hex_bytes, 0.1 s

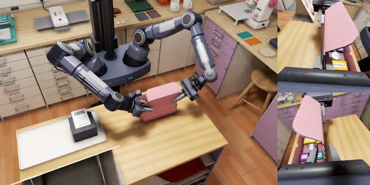R 72 913 762, 74 58 35, 37 9 -93, 32. L 204 918 819, -78 57 -25, -36 -9 93, 7. Base. Camera 1051, 2 73 69, 100 -2 0

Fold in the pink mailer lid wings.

800800800800800800954800800800800800800F8F800800800
